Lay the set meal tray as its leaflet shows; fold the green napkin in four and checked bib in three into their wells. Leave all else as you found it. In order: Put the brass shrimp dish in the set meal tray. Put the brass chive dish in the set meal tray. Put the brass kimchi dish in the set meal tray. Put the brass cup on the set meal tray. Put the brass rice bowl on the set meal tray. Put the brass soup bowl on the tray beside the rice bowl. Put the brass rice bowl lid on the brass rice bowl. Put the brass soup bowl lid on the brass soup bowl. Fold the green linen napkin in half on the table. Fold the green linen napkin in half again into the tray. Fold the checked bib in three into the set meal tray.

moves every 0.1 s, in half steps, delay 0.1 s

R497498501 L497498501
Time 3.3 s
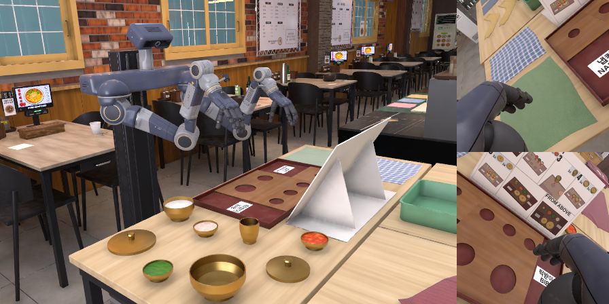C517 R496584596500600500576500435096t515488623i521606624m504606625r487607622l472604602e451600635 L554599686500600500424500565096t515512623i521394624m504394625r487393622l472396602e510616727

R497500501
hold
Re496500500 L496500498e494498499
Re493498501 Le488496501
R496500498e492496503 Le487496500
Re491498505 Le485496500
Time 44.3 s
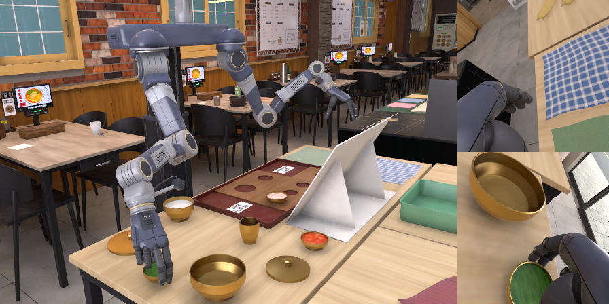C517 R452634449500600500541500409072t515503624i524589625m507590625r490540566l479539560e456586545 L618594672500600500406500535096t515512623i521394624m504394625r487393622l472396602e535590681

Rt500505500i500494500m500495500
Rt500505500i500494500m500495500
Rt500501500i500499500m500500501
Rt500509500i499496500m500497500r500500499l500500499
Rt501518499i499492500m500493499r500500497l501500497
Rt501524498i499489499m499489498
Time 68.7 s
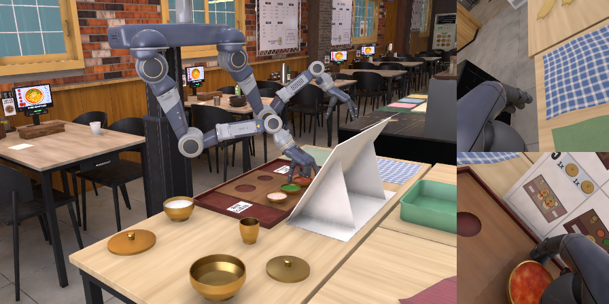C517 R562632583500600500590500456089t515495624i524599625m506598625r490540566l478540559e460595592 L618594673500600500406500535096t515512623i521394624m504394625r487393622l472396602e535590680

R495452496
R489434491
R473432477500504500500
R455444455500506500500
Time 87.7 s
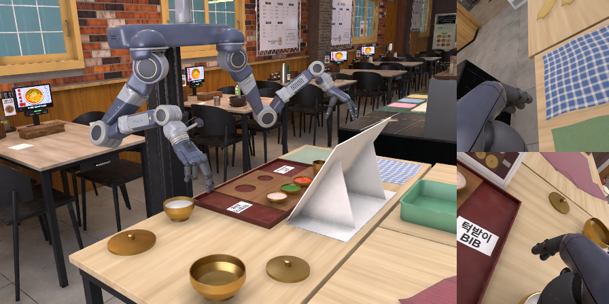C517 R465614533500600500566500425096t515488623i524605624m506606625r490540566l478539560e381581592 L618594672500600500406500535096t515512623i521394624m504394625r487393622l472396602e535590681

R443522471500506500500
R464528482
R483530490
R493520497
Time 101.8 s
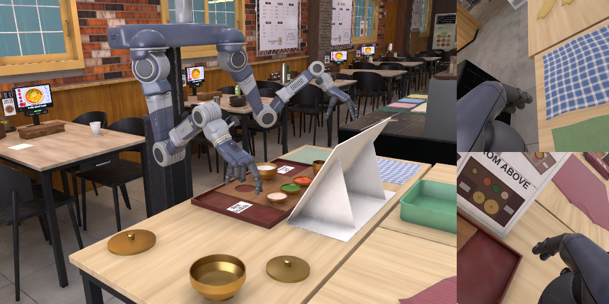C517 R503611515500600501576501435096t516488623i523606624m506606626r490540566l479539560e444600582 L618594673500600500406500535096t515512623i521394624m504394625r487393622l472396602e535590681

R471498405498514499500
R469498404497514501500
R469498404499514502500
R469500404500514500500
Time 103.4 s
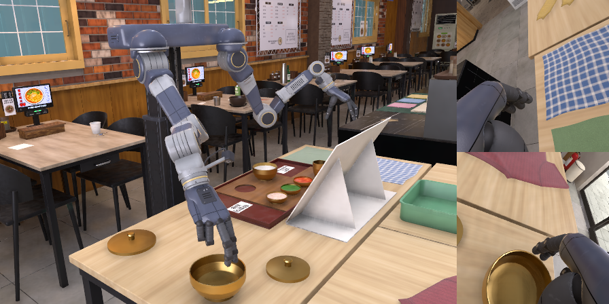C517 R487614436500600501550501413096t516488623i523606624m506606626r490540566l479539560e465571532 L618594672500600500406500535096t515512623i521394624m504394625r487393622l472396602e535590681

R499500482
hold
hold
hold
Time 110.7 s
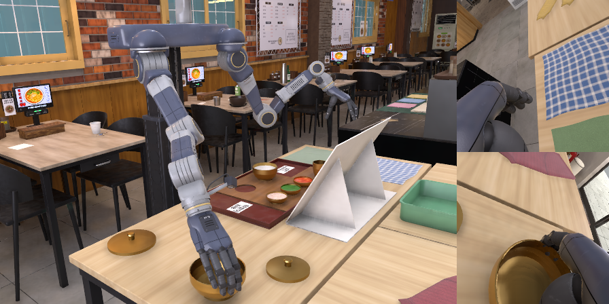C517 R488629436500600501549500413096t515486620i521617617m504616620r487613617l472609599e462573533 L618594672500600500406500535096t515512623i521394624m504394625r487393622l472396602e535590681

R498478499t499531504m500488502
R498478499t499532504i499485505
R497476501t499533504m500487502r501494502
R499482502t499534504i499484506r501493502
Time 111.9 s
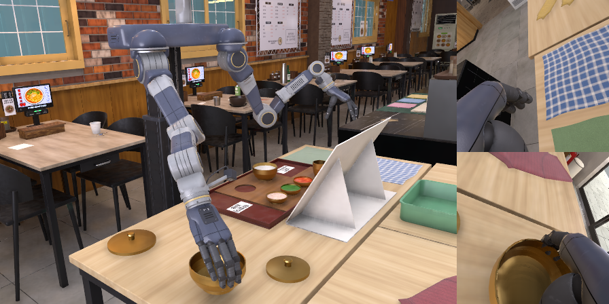C517 R488624436500600501549501413096t515488622i521618616m504617620r487614617l472609599e463573533 L618594672500600500406500535096t515512623i521394624m504394625r487393622l472396602e535590681

Rt497532503
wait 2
R497482501
R497468505
R499460526
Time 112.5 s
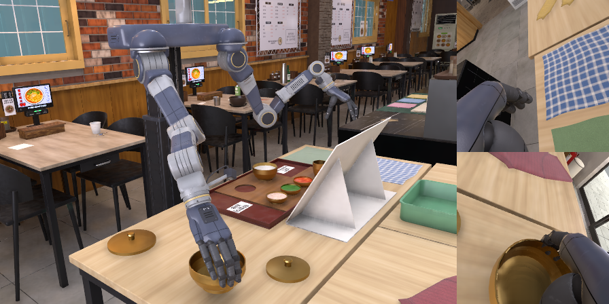C517 R488622436500600501549500413096t515487621i521618616m504617620r487614617l472609599e464573533 L618594672500600500406500535096t515512623i521394624m504394625r487393622l472396602e535590681

R498464547500498500500e519524540
R498476563500494500500e517534550
R496486571499492502500t497533503i500482506r502491503e508538554
R499492574500492500500
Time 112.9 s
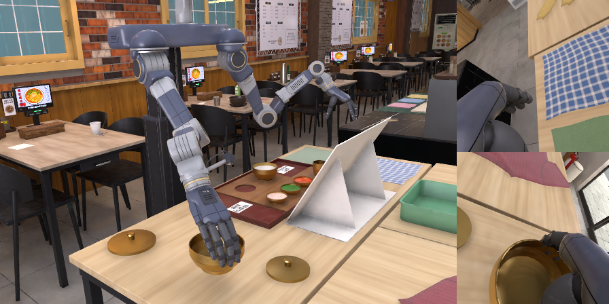C517 R488616446500600500551500414096t514487621i521618617m504617620r487614617l472609599e467580544 L618594672500600500406500535096t515512623i521394624m504394625r487393622l472396602e535590681

R502492573500492500500
R501496575502492501500
R501498575502490501500
R501498575502490501500
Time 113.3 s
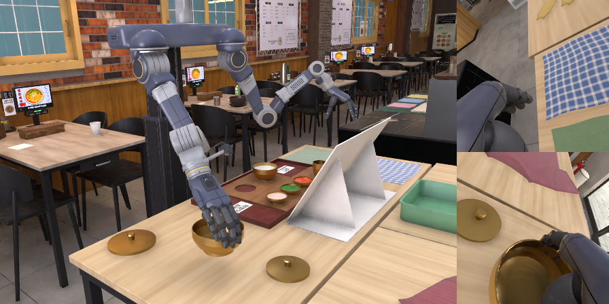C517 R488615462500600500556500417096t514487621i522617617m505617620r488614617l472609599e464588556 L618594672500600500406500535096t515512623i521394624m504394625r487393622l472396602e535590681

R501498575502490501500
R503498576501490498500t499533503i499484506
R503498576501490498500
R503500576502492501500
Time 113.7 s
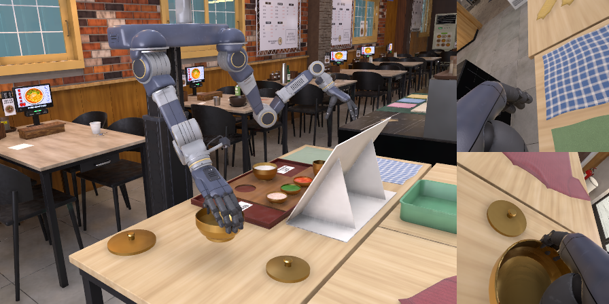C517 R489615478500600499562499422096t514487621i522617617m505617620r488614617l472609599e458595568 L618594672500600500406500535096t515512623i521394624m504394625r487393622l472396602e535590681

R501500575502492501500
R503500576502490501500
R503500576500490500500
R503502576500490500500t499532503i498483506r502490503
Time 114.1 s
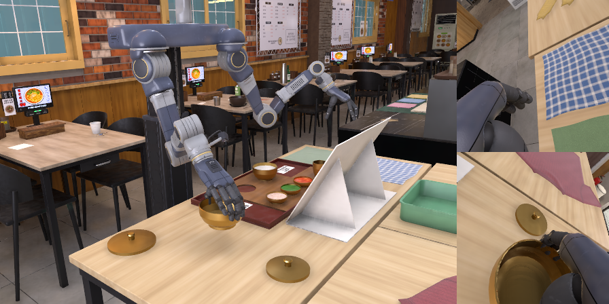C517 R490615495500600500568500426096t514487621i522617617m505617620r487614617l472609599e448599578 L618594672500600500406500535096t515512623i521394624m504394625r487393622l472396602e535590681

R503502576503490499500
R503500574503492499500
R503498574500492500500
R502496573500490500500
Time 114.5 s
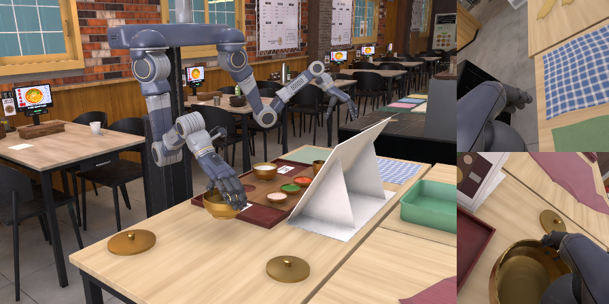C517 R491616511500600500572500431096t514487621i521617617m504617620r487614617l472609599e433601586 L618594672500600500406500535096t515512623i521394624m504394625r487393622l472396602e535590681

R503496574500490500500
R503498574500492500500
R504498572502492501500
R502498572503490499500
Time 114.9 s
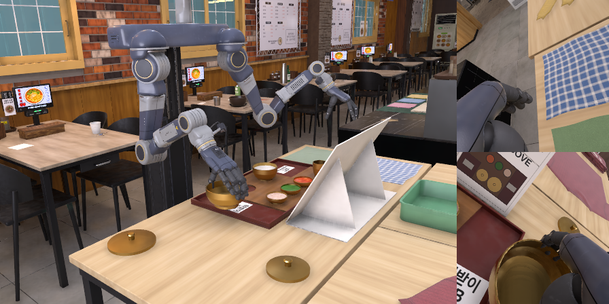C517 R492616528500600499577500436096t515487621i521617617m504617620r487614617l472609599e419600589 L618594672500600500406500535096t515512623i521394624m504394625r487393622l472396602e535590681

R500498572501490498500
R504498572500492500500
R511498571500492500500
R518498570500494500500t499531503i499484506m499485503r502489504
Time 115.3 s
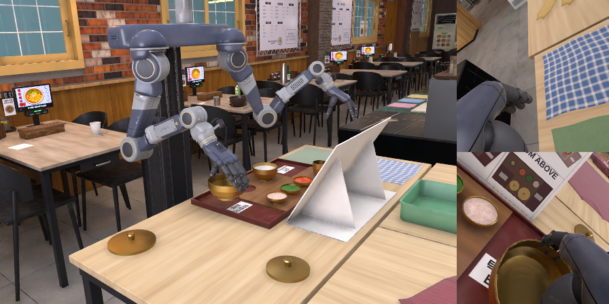C517 R494616543500600500581500441096t515487621i521617617m504617620r487614617l472609599e408597589 L618594672500600500406500535096t515512623i521394624m504394625r487393622l472396602e535590681

R524498568500494500500e490498478
R526498567
R524500568502496501500
R524500568502494501500r502488504
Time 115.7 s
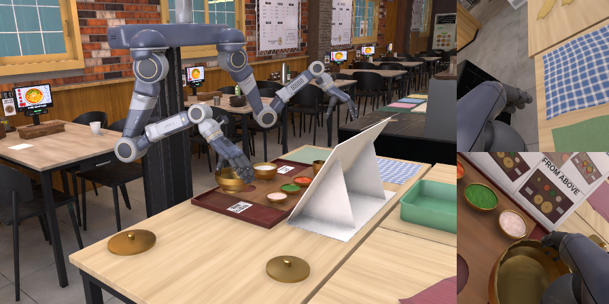C517 R499616558500600500583500444096t516487621i521617617m504617620r487613618l472609599e407597584 L618594672500600500406500535096t515512623i521394624m504394625r487393622l472396602e535590681

R526498569501494498500
R526500567501496498500
R524502562500496500500
R519514550500496500500t496531503r503487504
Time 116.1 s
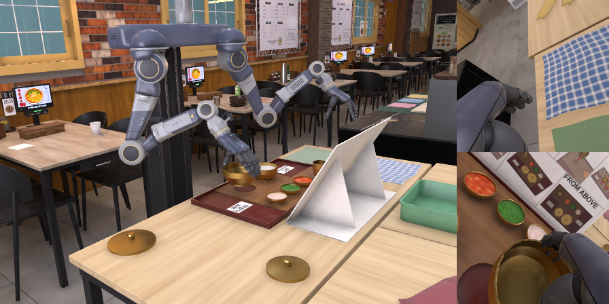C517 R505617573500600500585500447096t516487621i521617617m504616620r487613618l472609599e412599581 L618594673500600500406500535096t515512623i521394624m504394625r487393622l472396602e535590681

R514526537
R507528523
R499522511500498500500
R497512503
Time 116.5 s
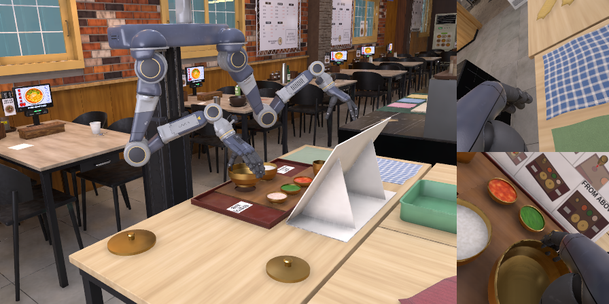C517 R508622580500600500586500449096t516487621i521617617m504616620r487613619l472609599e413599581 L618594672500600500406500535096t515512623i521394624m504394625r487393622l472396602e535590681

Rt495531503m500485503
hold
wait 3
R499498497t494531503
hold
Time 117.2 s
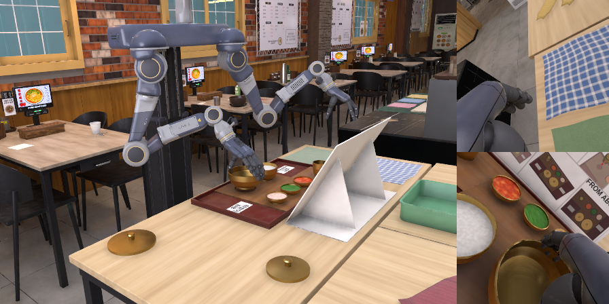C517 R508624581500600500586500449096t515487621i521617617m504616620r487613619l472609599e412599581 L618594672500600500406500535096t515512623i521394624m504394625r487393622l472396602e535590681

hold
hold
R497498501
R497502503
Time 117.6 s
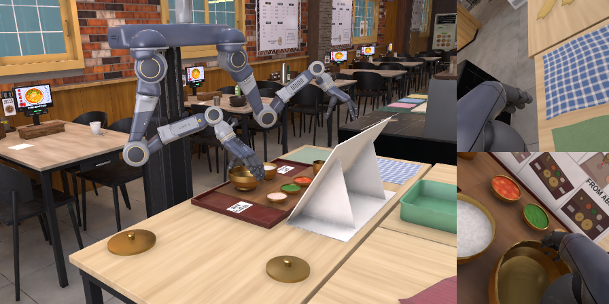C517 R508624580500600500586500449096t514486621i521617617m504616620r487613619l472609599e412599581 L618594672500600500406500535096t515512623i521394624m504394625r487393622l472396602e535590681

R497506503
R497508501
R496508500
R496506500
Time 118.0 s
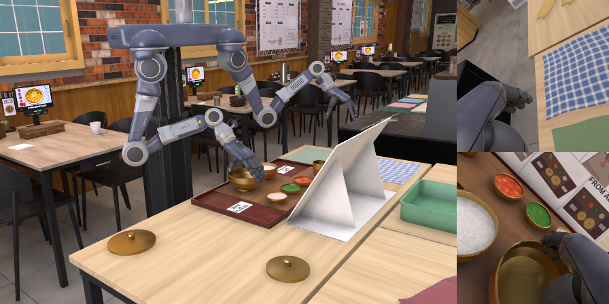C517 R508626581500600500586500449096t513486621i521617617m504616620r487613619l472609599e411598580 L618594672500600500406500535096t515512623i521394624m504394625r487393622l472396602e535590681

R498504499
R498506499t497531503i499485505r504486504
R498506499
hold
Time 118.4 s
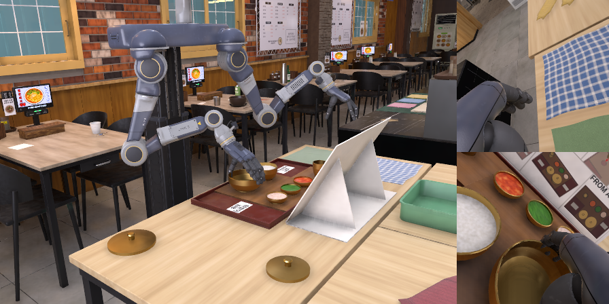C517 R508627581500600500586500449096t514487621i521617617m504616620r487613618l472609599e411598580 L618594673500600500406500535096t515512623i521394624m504394625r487393622l472396602e535590681

R497496501
hold
R498498499
hold
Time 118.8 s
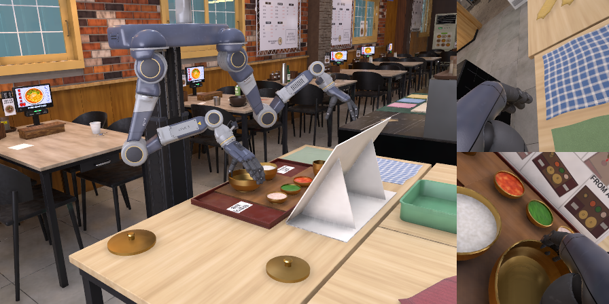C517 R508627581500600500586500449096t514487621i521616617m504616620r488613619l472609599e411598580 L618594672500600500406500535096t515512623i521394624m504394625r487393622l472396602e535590680

hold
Rt498531503r503486504
R496500500t499517503i499492503m500492502r502492503
Rt500502500i500499500m500499500r500499500
Rt499498499i500501499m500501499r500501499l500501499
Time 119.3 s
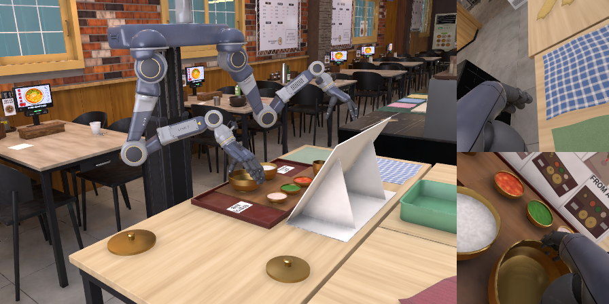C517 R508627581500600500586500449096t515486621i521618616m505617620r487614618l472609599e411598580 L618594673500600500406500535096t515512623i521394624m504394625r487393622l472396602e535590681

Rt499497498i500502498m500502498r500502498l500503498
R498498499t497496498i500503498m500503497r500503498l500504496
Rt500492496i500507494m500506494r500510493l500510492
Rt501484491i500509493m500511491r500513490l497516484
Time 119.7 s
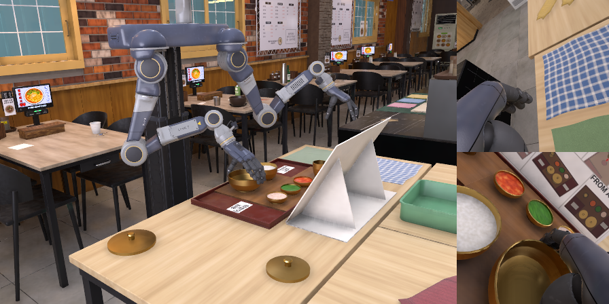C517 R508627581500600500586500449096t513481619i522622613m505621616r487618615l472612597e411598580 L618594673500600500406500535096t515512623i521394624m504394625r487393622l472396602e535590681

Rt501484489i500508494m500510491l497514486
Rr500508493
Rt501496496r500504496
Rt501498498m499500500
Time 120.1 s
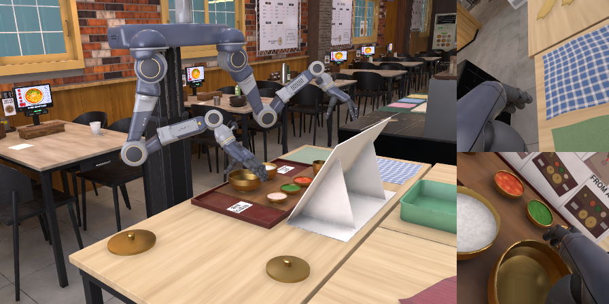C517 R508627581500600500586500449096t514465608i522629607m505631608r487630605l469625583e411598580 L618594672500600500406500535096t515512623i521394624m504394625r487393622l472396602e535590680

hold
Rt500499498l500500501
hold
hold
R497480501
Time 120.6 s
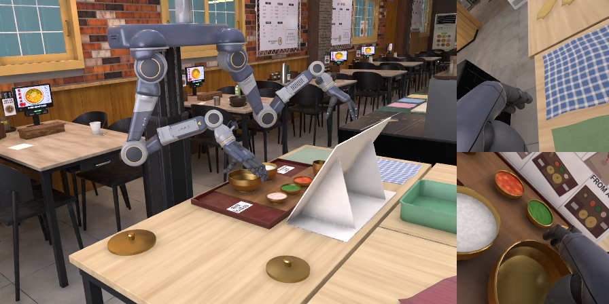C517 R508627581500600500586500449096t515464606i522629607m504630608r487631604l470624584e411598580 L618594673500600500406500535096t515512623i521394624m504394625r487393622l472396602e535590681

R496460500
R494442489
R492438474500502500500
R487454446500504500500
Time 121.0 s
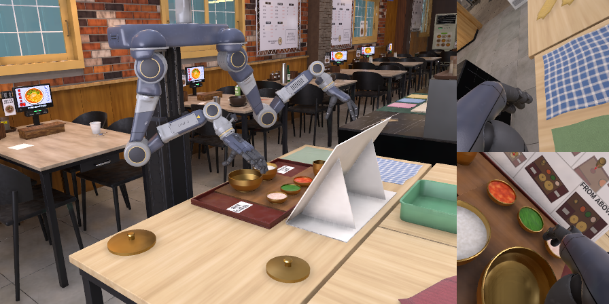C517 R507616578500600500586500448096t515464606i522629607m504630608r487631604l470624585e415599581 L618594673500600500406500535096t515512623i521394624m504394625r487393622l472396602e535590681

R485474418500504500500
R480486405500506500500
R480488405500506500500
R480488405500506500500
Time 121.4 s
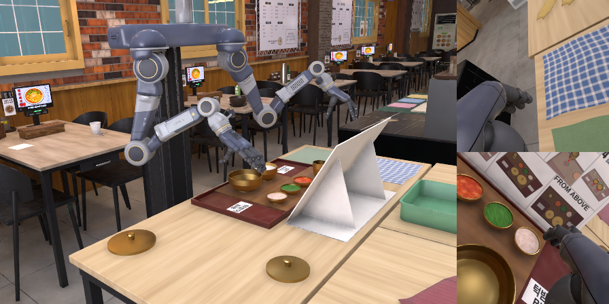C517 R504612559500600500584501445096t515464606i522629607m504630608r487631604l470624585e416600585 L618594672500600500406500535096t515512623i521394624m504394625r487393622l472396602e535590681

R482490406498506499500
R484494405498506499500
R486496401500508500500
R490500401500510500500
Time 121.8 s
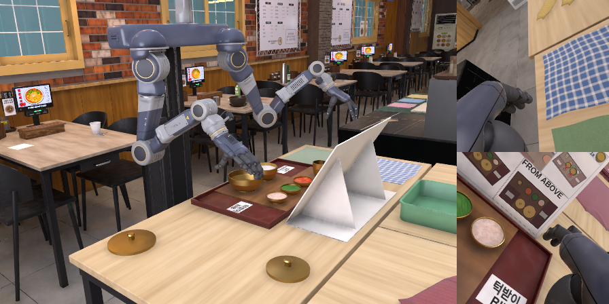C517 R501611538500600501581501441096t515464606i522629607m504630608r487631604l470624584e425601587 L618594673500600500406500535096t515512623i521394624m504394625r487393622l472396602e535590681

R494504403498510499500
R493506404498508499500
R491508404500508500500
R492506402500510500500
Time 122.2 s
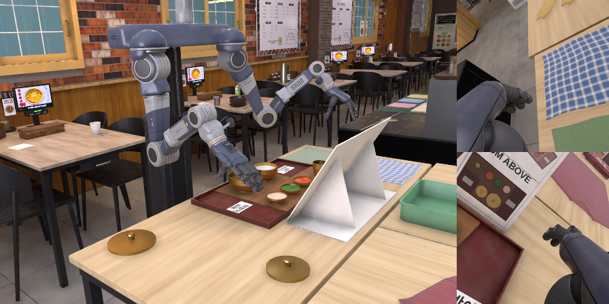C517 R500612516500600501577501436096t515464606i522629607m504630608r487631604l470624584e439601582 L618594672500600500406500535096t515512623i521394624m504394625r487393622l472396602e535590681

R492504402498510499500
R494504403498510499500
R500504403498508499500
R518504409498506499500e565472450
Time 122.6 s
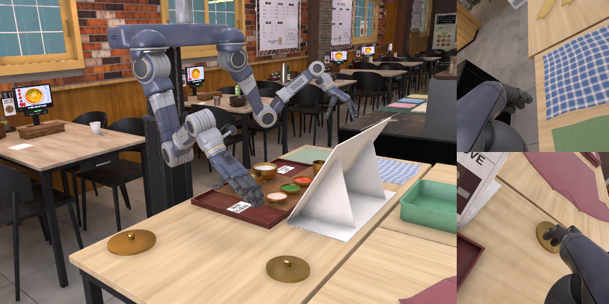C517 R500613495500600501573501431096t515464606i522629607m504630608r487631604l470624584e453597572 L618594672500600500406500535096t515512623i521394624m504394625r487393622l472396602e535590681

R537504414498506499500
R550506420497506501500
R550510420497506501500
R549510421498506499500
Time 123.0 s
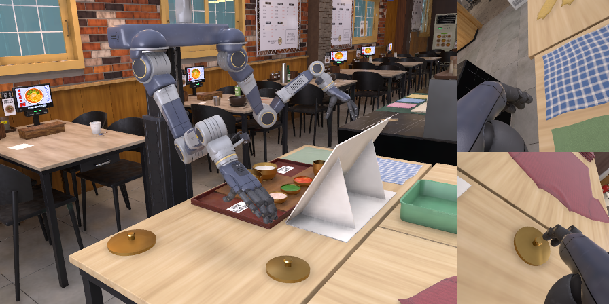C517 R509615476499600501570501428096t515464606i522629607m504630608r487631604l470624584e465589560 L618594672500600500406500535096t515512623i521394624m504394625r487393622l472396602e535590681

R548510423498506499500
R544508432498506499500
R537506444
R530504459496504498500
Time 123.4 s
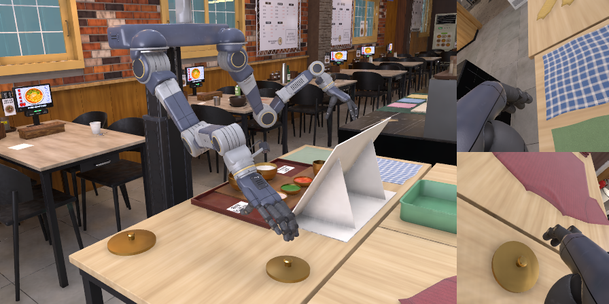C517 R519617461500600502567501426096t515464606i522629607m504630608r487631604l470624584e472579548 L618594672500600500406500535096t515512623i521394624m504394625r487393622l472396602e535590681

R521502472
R512502488
hold
hold
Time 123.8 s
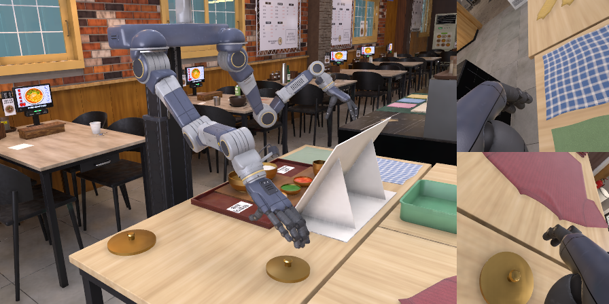C517 R522618457500600500566500425096t515464606i522629607m504630608r487631604l470624584e473576545 L618594672500600500406500535096t515512623i521394624m504394625r487393622l472396602e535590681

R497498501
hold
Rt500502503i500497503m501499501r500498501
Rt501508508i501491509m501493506r500481508l500495506
Rt501515513i502480515m502486512r500435504l503463521
Rt499520513m502481514r502418477l507426508
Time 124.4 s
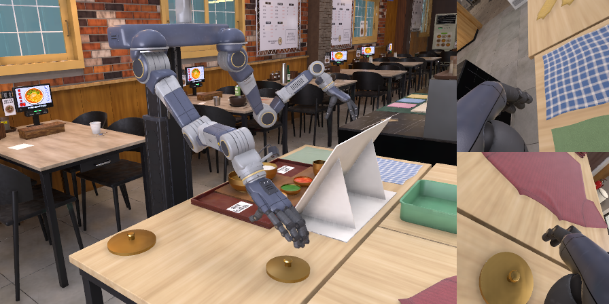C517 R522618457500600500566500425096t515468611i522625613m504627612r487620609l470621588e473576545 L618594672500600500406500535096t515512623i521394624m504394625r487393622l472396602e535590681

Rt501516510m502484511r503433454l509423474
Rt502510505i500492504m501488506l507453455
Rt500504502i500496502l502487468
Rl501499490
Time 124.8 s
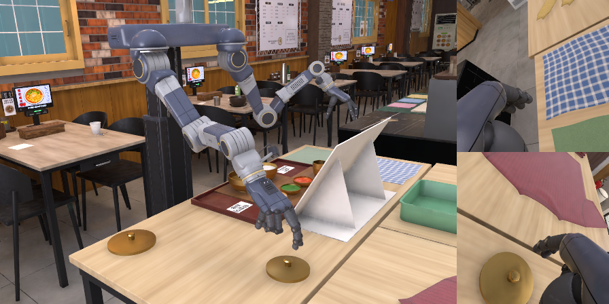C517 R522618457500600500566500425096t517487623i523608623m506608625r490540569l479539567e473576545 L618594672500600500406500535096t515512623i521394624m504394625r487393622l472396602e535590681

Rt498505501i500491501m500495500r500500498l500500496
R503502499t499512501i500488501m500488500
R507504494t500513501i500487500m500488500l500500497
R512508492t501512501i500488500m500488500
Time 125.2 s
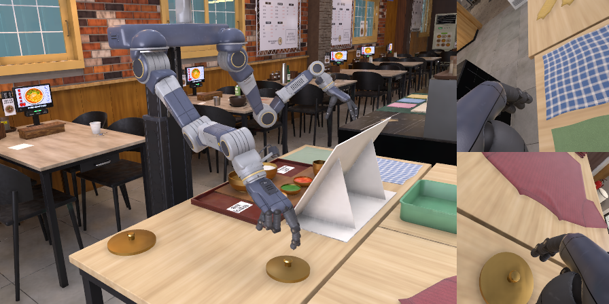C517 R523618457500600500566500425089t514493624i523596625m506599625r490540566l478539560e473575544 L618594672500600500406500535096t515512623i521394624m504394625r487393622l472396602e535590681

R516510490i500487500m500488500
R518512489i500486500m500488500
R518512489t499502498i500494500m500488500
R514518493t499508499i500495500m500495500
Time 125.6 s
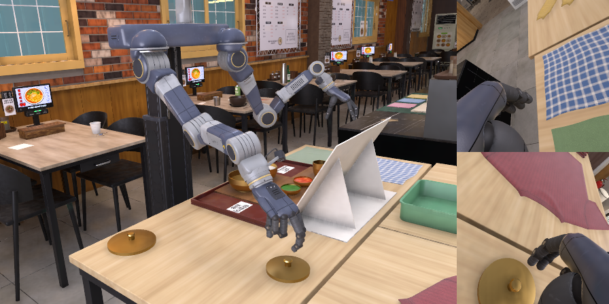C517 R527621454500600500566500425064t516503625i523580625m506584625r490540566l478539560e474571541 L618594672500600500406500535096t515512623i521394624m504394625r487393622l472396602e535590681

R509522495t500510500m500495500
R503522497t500511500
R501518498i500495500m500493499r500500499l500500499
R501516498t500501500i500499500m500499500r500501500l501500500
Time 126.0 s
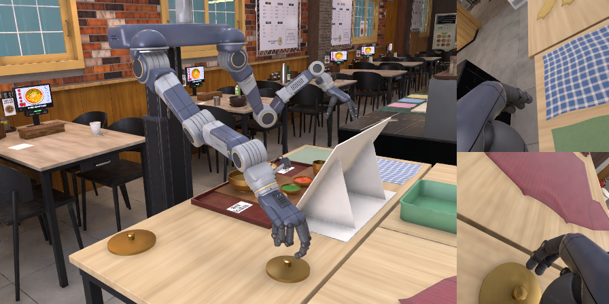C517 R529626453500600500566500425048t515514625i523577625m506577625r490540566l478539560e474570539 L618594672500600500406500535096t515512623i521394624m504394625r487393622l472396602e535590681

R501510498t500507499i500496500m500496499
R498504499t500501500i500502500m500502501r500500501
hold
hold
